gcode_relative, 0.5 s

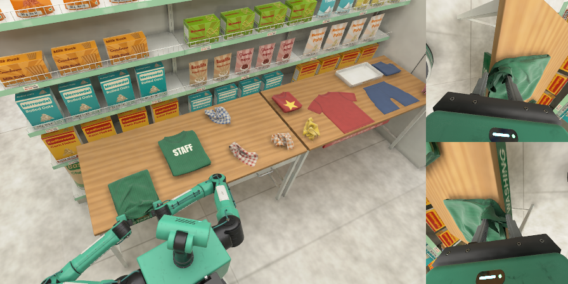R 483 -31 853, 56 1 -83, -82 9 -56, 41. L 502 153 851, 55 -13 -83, 82 -9 56, 41. Base. Camera -258 113 2359, 52 -36 -77, -53 -85 4

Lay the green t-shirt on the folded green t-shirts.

T1 G91 G1 X-10.1 Y-0.9 Z30.8 A0.0 B0.0 C0.0 S55.7
T2 G91 G1 X-7.6 Y3.2 Z31.1 A0.0 B0.0 C0.0 S56.1
